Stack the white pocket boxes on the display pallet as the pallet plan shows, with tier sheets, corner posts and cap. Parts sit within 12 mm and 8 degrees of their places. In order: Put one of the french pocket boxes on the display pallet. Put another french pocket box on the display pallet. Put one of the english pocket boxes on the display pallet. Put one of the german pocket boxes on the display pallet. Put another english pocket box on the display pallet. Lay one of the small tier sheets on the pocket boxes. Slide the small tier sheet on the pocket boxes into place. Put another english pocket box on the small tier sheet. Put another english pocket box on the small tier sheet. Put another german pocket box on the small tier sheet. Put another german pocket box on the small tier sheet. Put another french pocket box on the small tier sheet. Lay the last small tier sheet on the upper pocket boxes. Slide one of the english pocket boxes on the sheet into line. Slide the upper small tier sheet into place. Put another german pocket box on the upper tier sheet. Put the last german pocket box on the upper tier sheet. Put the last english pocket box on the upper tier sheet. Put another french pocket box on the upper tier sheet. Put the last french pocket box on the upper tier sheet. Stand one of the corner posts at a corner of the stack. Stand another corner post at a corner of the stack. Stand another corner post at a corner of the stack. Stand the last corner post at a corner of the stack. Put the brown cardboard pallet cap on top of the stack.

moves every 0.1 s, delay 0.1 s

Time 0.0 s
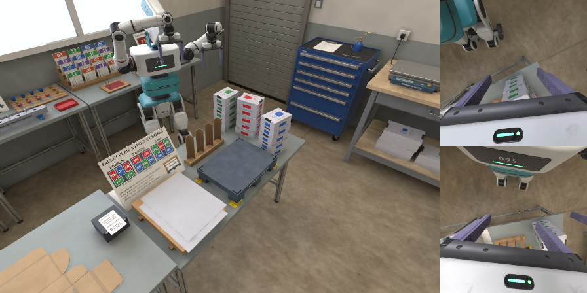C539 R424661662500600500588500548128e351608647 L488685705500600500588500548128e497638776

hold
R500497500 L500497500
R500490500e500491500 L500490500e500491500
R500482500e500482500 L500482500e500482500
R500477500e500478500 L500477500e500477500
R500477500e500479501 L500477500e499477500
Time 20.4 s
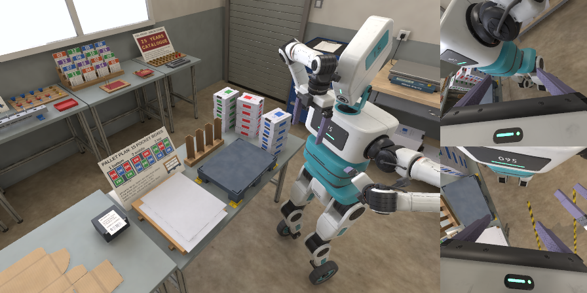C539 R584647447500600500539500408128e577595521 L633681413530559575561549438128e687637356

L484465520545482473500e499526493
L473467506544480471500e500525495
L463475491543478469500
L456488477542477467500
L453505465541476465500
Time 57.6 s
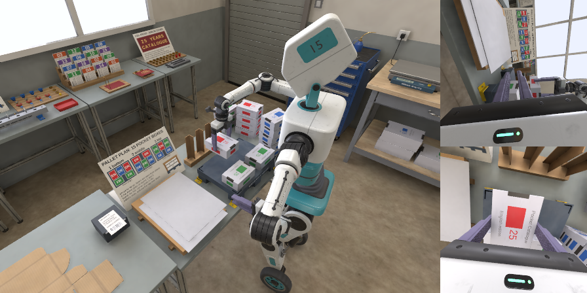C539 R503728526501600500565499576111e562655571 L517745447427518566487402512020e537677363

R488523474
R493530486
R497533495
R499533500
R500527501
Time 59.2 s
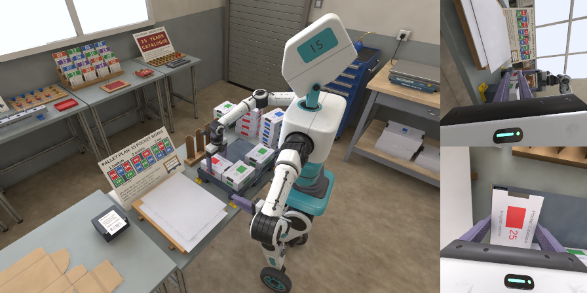C539 R497755513500600500566500575111e556670556 L517745447427518566487402512020e537677363

hold
R500496500
R500487500
R500479500
R501476500
R504472503500498500500
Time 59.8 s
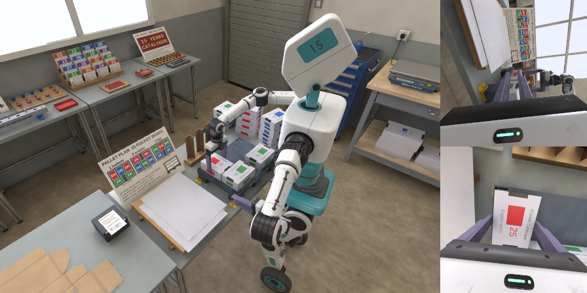C539 R497750513500600500566500575115e556667557 L517745447427518566487402512020e537677363

R511469509500495500500
R520471515500491500500
R530476522500487500500
R536480527500485499503
R538482528500484499500
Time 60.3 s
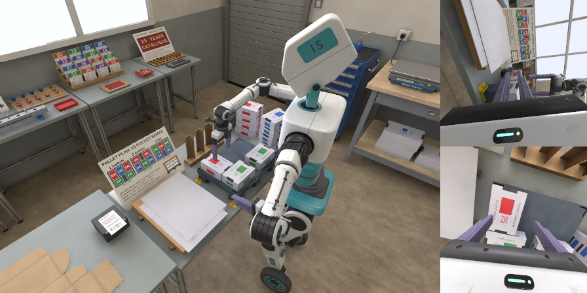C539 R505735519499600500555500583115e561657570 L517745447427518566487402512020e537677363

R538482528500483499500
R538482528500483499500
R539482528500483498504
R538482528500484498500
R538482528500484499500
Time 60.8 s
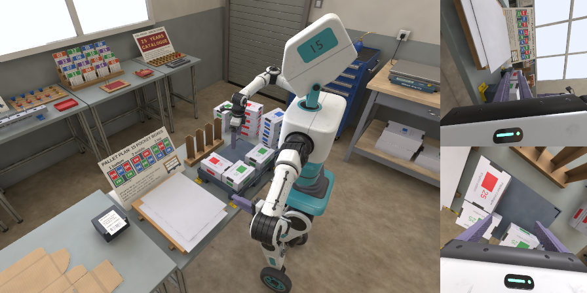C539 R526724535499600500527500596119e577651591 L517745447427518566487402512020e537677363

R538482528500483499500
R539482528500483498500e540490523
R538482528500484499500
R538483528500484499503
R539484529500483498500
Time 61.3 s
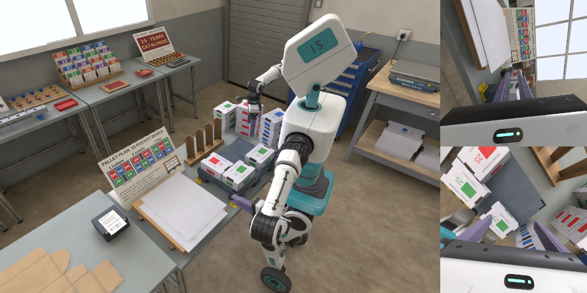C539 R547714550498600500496500600119e599647605 L517745447427518566487402512020e536677363

R539486529501483498500
R539489529501483499500
R539493529500483499500
R539495529500483499500
R539497529500483499500
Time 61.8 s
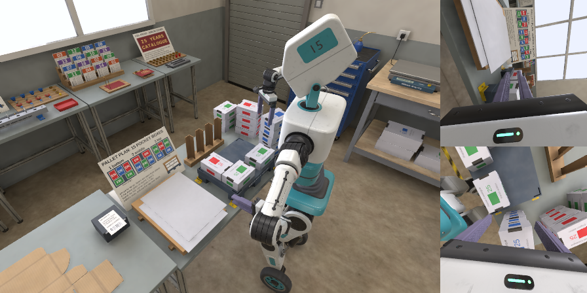C539 R568707565499600500465500594122e628649612 L517745447427518566487402512020e536677363

R538497528500483499500
R533498524500485499500
R524499518501489499500
R515500512501494498500
R506500505
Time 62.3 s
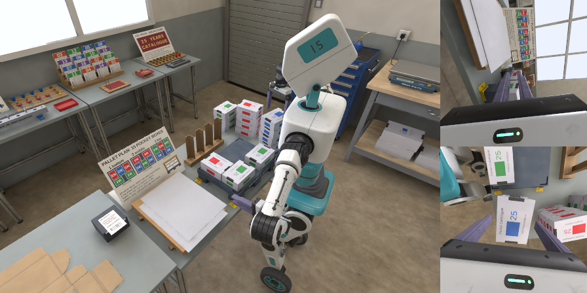C539 R587706579499600500440500580122e654656609 L517745447427518566487402512020e536677363

hold
R500500500500500500500
hold
hold
R499508501
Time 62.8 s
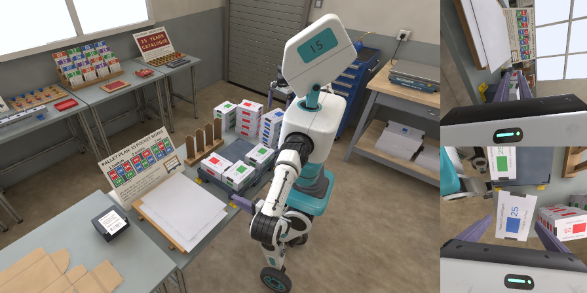C539 R589706580500600500438500578122e656656609 L517745447427518566487402512020e536677363

R499517501
R500523500
R500524500
R500521500
R500517500
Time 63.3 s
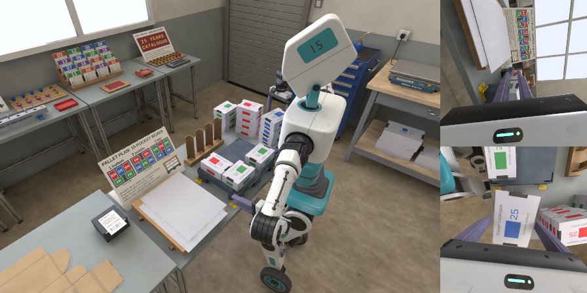C539 R588715580500600500438500579122e657658608 L517745447427518566487402512020e537677363

R500509500
R500503500
hold
R500500500500500500460
R500500500500500500460
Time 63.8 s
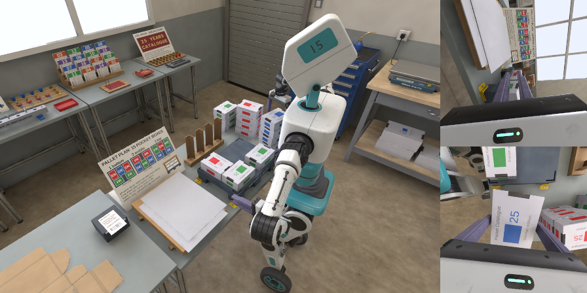C539 R588719580500600500438500579122e658659608 L517745447427518566487402512020e536677363

R500500500500500500460
hold
hold
R500499500500500500490
R500499500500500500490
R500499500500500500490
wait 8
R500491500
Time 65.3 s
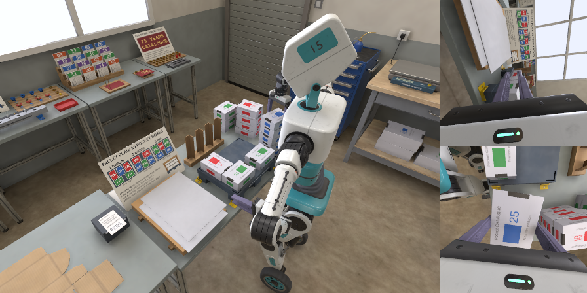C539 R588719580500600500438500579111e658659608 L517745447427518566487402512020e536677363

R499483499500501500500
R493477496500504500500
R487473492500507500500e478488506
R478482487500511500500e468486508
R472494483501515500500e461489509
